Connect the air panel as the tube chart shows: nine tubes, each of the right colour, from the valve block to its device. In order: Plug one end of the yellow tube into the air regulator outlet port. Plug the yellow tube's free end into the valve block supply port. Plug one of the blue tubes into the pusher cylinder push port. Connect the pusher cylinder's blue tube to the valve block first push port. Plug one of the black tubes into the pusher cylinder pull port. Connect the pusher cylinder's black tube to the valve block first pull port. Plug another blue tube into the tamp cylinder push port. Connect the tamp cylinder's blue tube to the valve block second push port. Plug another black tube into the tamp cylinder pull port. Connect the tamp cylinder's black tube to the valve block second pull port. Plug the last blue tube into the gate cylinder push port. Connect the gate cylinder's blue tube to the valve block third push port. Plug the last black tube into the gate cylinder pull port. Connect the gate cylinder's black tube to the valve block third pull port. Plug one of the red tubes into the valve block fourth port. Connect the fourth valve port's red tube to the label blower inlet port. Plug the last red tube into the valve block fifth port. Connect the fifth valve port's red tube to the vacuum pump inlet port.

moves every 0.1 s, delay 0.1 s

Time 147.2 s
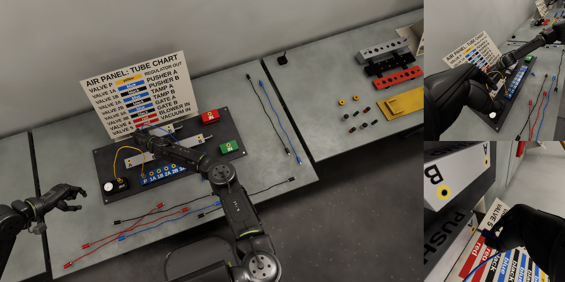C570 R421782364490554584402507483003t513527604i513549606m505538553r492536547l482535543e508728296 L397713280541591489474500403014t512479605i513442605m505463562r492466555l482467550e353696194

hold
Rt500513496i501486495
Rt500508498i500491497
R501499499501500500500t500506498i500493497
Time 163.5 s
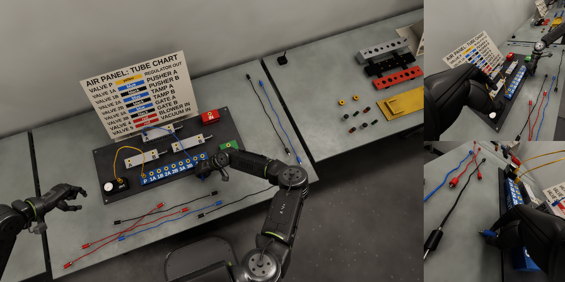C570 R487803319497599484400497499002t513530605i514552605m506538553r492535548l482535543e563722293 L397713280541591489474500403014t512479605i513442605m505463562r492466555l482467550e353696194

Rt501508498i500492498
Rt500499500i500499500r500499500
Ri500501500
Rt500499500i500502500
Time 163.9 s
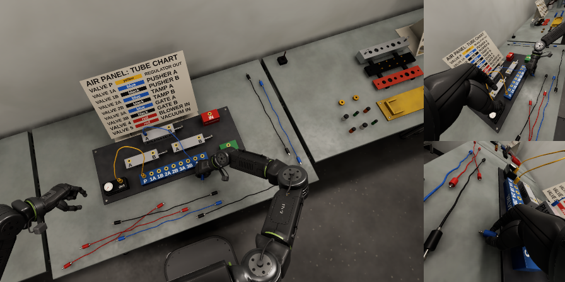C570 R487803319497599484400497499004t512529605i514553606m506538553r492535547l482535543e563722293 L397713280541591489474500403014t512479605i513442605m505463562r492466555l482467550e353696194

Rt500499500i500502500
Rt500498500i500503500
Rt500494500i500504500m500499503r500500503l500499503
Ri499502500m500498506r500499503
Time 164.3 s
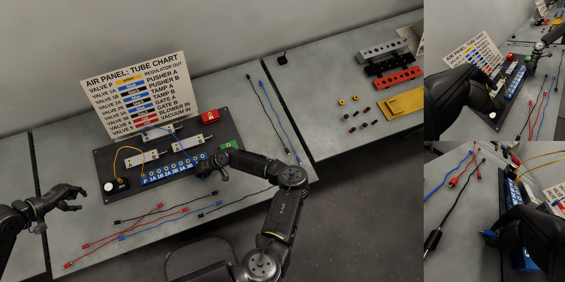C570 R487803319497599484400497499007t512527605i514556606m506538553r492534547l482535543e563722293 L397713280541591489474500403014t512479605i513442605m505463562r492466555l482467550e353696194

Ri499500500m500498506r500499506l501498505
Rm500500506l500500503
R500500499m500500502
R500502499m500500502r500500502l500500501
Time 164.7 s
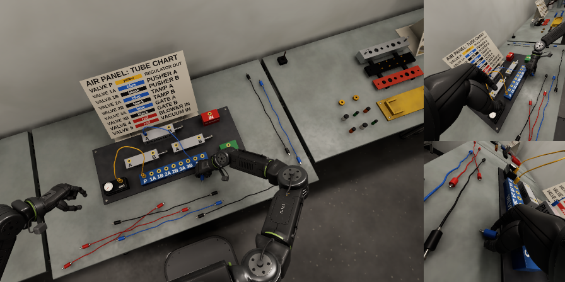C570 R487803319497599484400497499012t512523605i513557606m506536560r492533553l482534548e563722293 L397713280541591489474500403014t512479605i513442605m505463562r492466555l482467550e353696194

R500503499t500507500i500493500m500500502r500501502l501499502
hold
R501501499t500507499i500493499
Rt500507499i501492499l500500501
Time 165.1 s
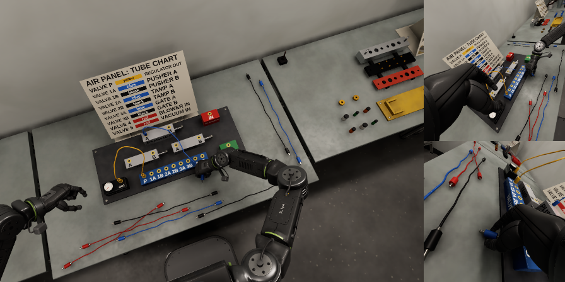C570 R487804319497599484400497499005t512527605i513552606m506536562r492534555l482533549e563723293 L397713280541591489474500403014t512479605i513442605m505463562r492466555l482467550e353696194

Rt501507498i501492498
Rt501512496i502487496m500500498r500500498l500500498
Rt502518494i503481493m500500497
Rr500500497
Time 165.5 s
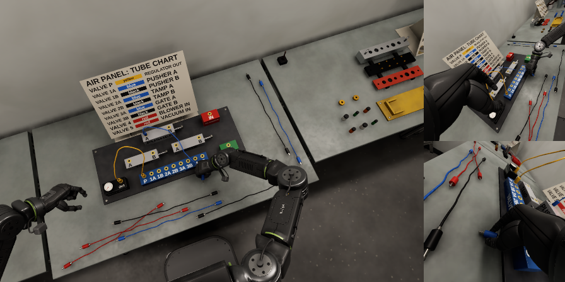C570 R487804319497599484400497499003t512528605i513550606m506536561r492534555l482533549e563723293 L397713280541591489474500403014t512479605i513442605m505463562r492466555l482467550e353696194

Rt501513496i502487496m500500497l501500498
Rm500500497r500500498
Rt501511497i502489497r500500498l500500498
Rt501509497i502490497m500500497r500500498l500500498
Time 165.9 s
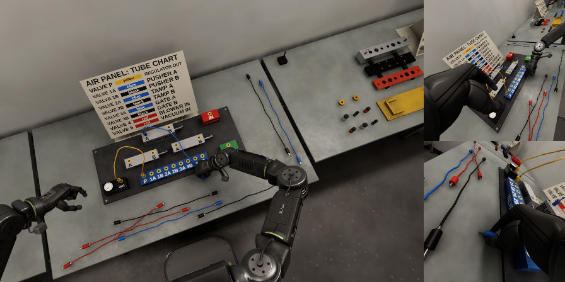C570 R487804319497599484400497499002t512529605i513550606m506537558r492534552l483533547e563723293 L397713280541591489474500403014t512479605i513442605m505463562r492466555l482467550e353696194

Rr500500498
Rl500501499
Rm500501499r499501499
hold
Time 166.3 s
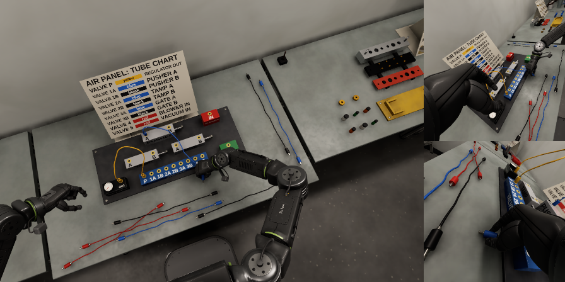C570 R487804319497599484400497499003t512528605i514550606m506537555r492534550l482534545e563723293 L397713280541591489474500403014t512479605i513442605m505463562r492466555l482467550e353696194

hold
hold
R498486499501499500500e501489504
R494473499504497500500
R483463499511492501500
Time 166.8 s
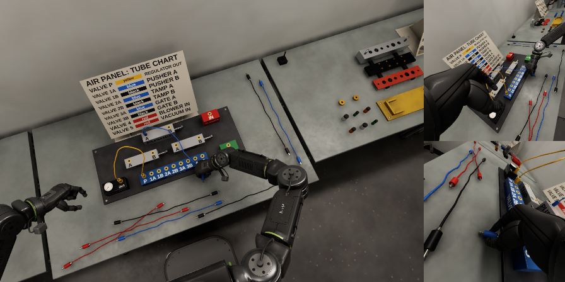C570 R486801319497599485400497498003t512528605i514550606m506538555r491535550l482534545e564720294 L397713280541591489474500403014t512479605i513442605m505463562r492466555l482467550e353696194

R472464497517487501500i501491497r500501499
R463470496522483502500
R459476497524482504500
R459482497524481506500
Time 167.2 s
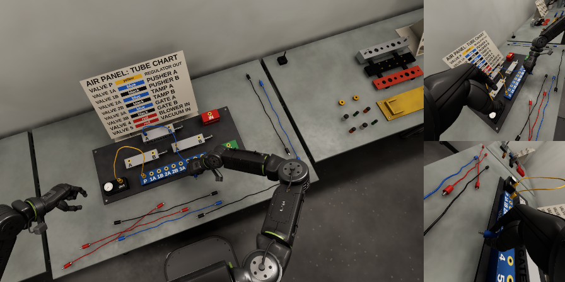C570 R475791319496600507402498481003t512528605i513550606m506538555r491535549l482534545e561714297 L397713280541591489474500403014t512479605i513442605m505463562r492466555l482467550e353696194

R460485497524481507500t501511497i501490497e477495511
R461488497524481508500t502512497i502488496m500500499l500501499
R462489497523481509500t502514496i502487495r500501499
R462489497523481511500t502512497i502488496m500500498r500501498
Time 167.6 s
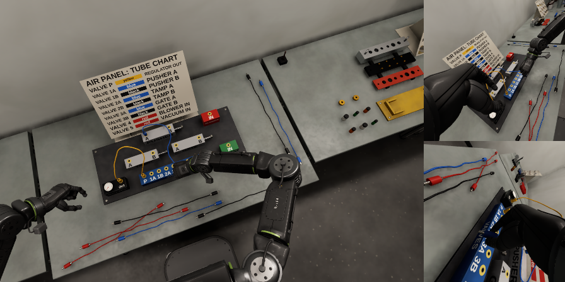C570 R461786320484594532409498459003t513528605i513550606m506538554r491536549l482535544e554713301 L397713280541591489474500403014t512479605i513442605m505463562r492466555l482467550e353696194

R463489497522481512500t501513496i502487496l500500499
R462489498522481514500t501515495i502485495
R461490498521481515500t501516494i503484494
R459492499520482516500t502518494i503482493
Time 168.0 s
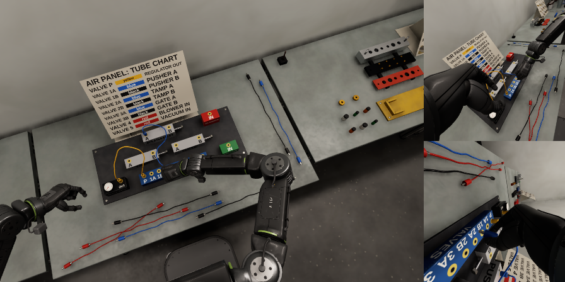C570 R449783320466582546419499442003t513529605i513550606m506538553r492536547l482535543e549715302 L397713280541591489474500403014t512479605i513442605m505463562r492466555l482467550e353696194

R458496500518482516500
R461504501515485514500
R468512500511488512500
R480519499507493508500
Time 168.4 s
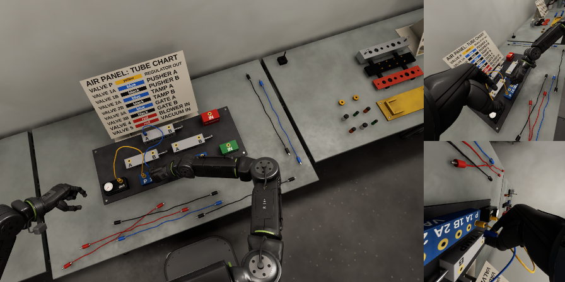C570 R433782321442563552433500425002t513529605i513550606m506538553r492536547l482535543e540727299 L397713280541591489474500403014t512479605i513442605m505463562r492466555l482467550e353696194

R491521498
R499516498
Rt501515494i502485494
R502502499t500511496i501489496
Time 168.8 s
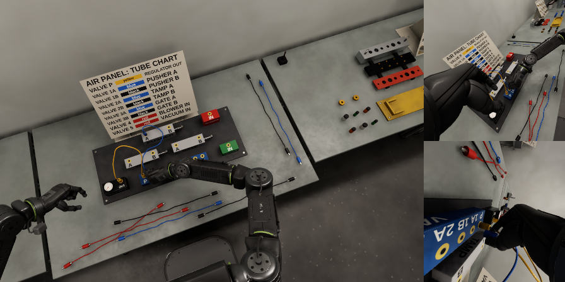C570 R430788320438559552436500423002t513529605i513550606m506538553r492536547l482535543e538736294 L397713280541591489474500403014t512479605i513442605m505463562r492466555l482467550e353696194

Rt500509497i501491497
Rm500500501r500500501l500500501
hold
Rm500500502r500499501
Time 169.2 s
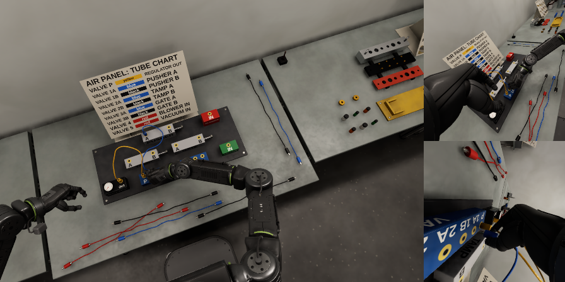C570 R430788320438559552436500424003t513528605i513550606m506538554r492536548l481535544e538736294 L397713280541591489474500403014t512479605i513442605m505463562r492466555l482467550e353696194

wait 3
R501501500502500504500
R502504500503500507500
R502507500503500507500
R502507500
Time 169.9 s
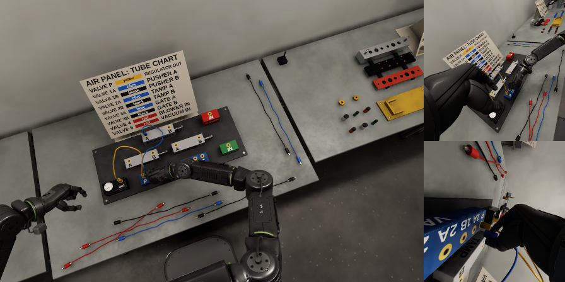C570 R430789321435555553436498423003t513528605i513550606m506538555r492535548l481535544e539741291 L397713280541591489474500403014t512479605i513442605m505463562r492466555l482467550e353696194

R501506500l501500500
R501505499
R501504499
R501504499
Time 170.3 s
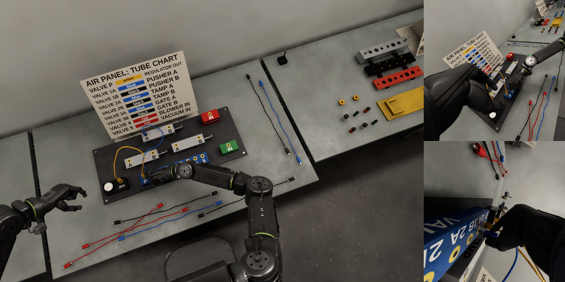C570 R430791321434553554436498423003t512528605i513550606m506538555r492535548l482535544e538743289 L397713280541591489474500403014t512479605i513442605m505463562r492466555l482467550e353696194

hold
hold
Rt501511497i502488496
Rt501512497i502487496m500500499r500501499
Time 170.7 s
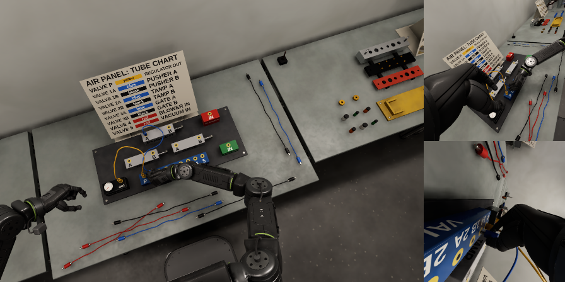C570 R430792321434553554436498423003t512529605i513551606m506538555r492535548l482535544e538744288 L397713280541591489474500403014t512479605i513442605m505463562r492466555l482467550e353696194

Rt502514496i503485495l500500499
Rt502515495i503484494m500500498
Rt502516494i503482493
R502501500i503481493
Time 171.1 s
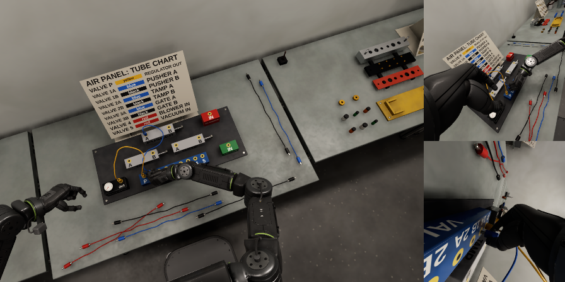C570 R430792321434553554436498423002t511530605i514551606m506538553r492536548l482535543e538744288 L397713280541591489474500403014t512479605i513442605m505463562r492466555l482467550e353696194

R502502500t503516494i503482493
R503503500
R503504500r500500499
hold
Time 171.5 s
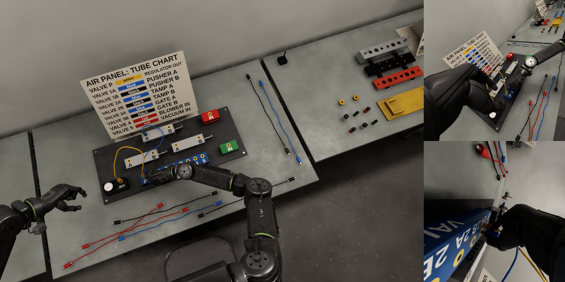C570 R430792321434553554436497423001t511531604i515551606m506538553r492536547l482535543e538744288 L397713280541591489474500403014t512479605i513442605m505463562r492466555l482467550e353696194

R502503500
hold
hold
Rt505515495
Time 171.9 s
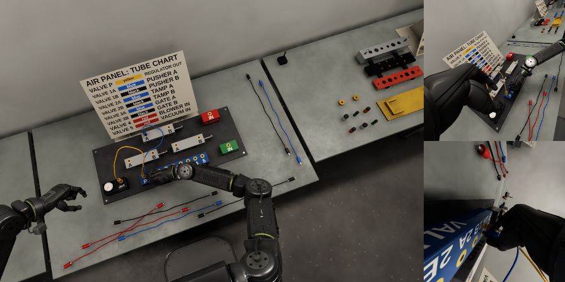C570 R430793321434553554436497423001t511531604i514551606m506538553r492536547l482535543e538744288 L397713280541591489474500403014t512479605i513442605m505463562r492466555l482467550e353696194

hold
hold
R502500500
R501500500t504511496i501486495
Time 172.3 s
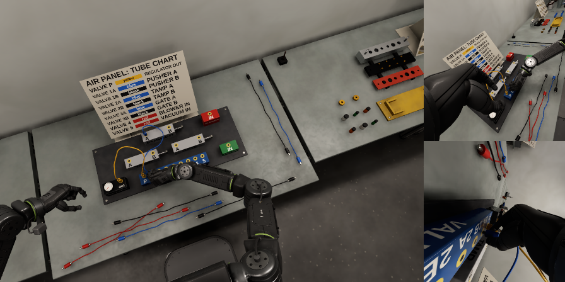C570 R431793321434553554436497423001t511530604i514551606m506538553r492536547l482535543e538744288 L397713280541591489474500403014t512479605i513442605m505463562r492466555l482467550e353696194

Rt501504499i500495499
R501500499t499500500i500501500
Rt500499500i501502500
Rt500499500i500502500
